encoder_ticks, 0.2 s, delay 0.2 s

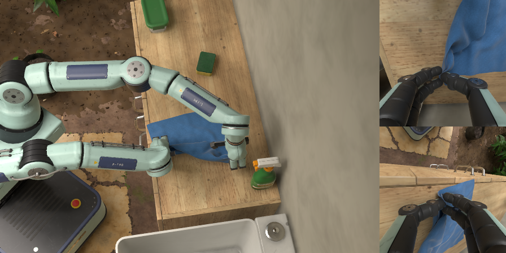R joints -49 92 -24 35 -114 -80 96, 513 411 850, -28 41 -87, -64 59 49, 0, tips 0 -6 173, 15 9 176, -15 8 176. L joints 40 71 62 44 -110 98 -75, 745 537 872, 6 6 -100, -72 69 0, 0, tips 0 6 172, 15 -10 176, -15 -10 176. Torso joints 527. Camera 1002 -119 2509, -25 36 -90, 81 59 1
1492,3096,1772,2449,756,1136,3137,0,0,-6,173,15,9,176,-15,8,176,2507,2850,2752,2543,797,3168,1195,0,0,6,172,15,-10,176,-15,-10,176,527

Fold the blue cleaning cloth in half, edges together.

1490,3076,1770,2496,758,1156,3104,0,0,14,162,15,-10,167,-15,-9,168,2543,2836,2742,2538,824,3180,1164,0,0,-13,162,15,9,167,-15,9,167,527
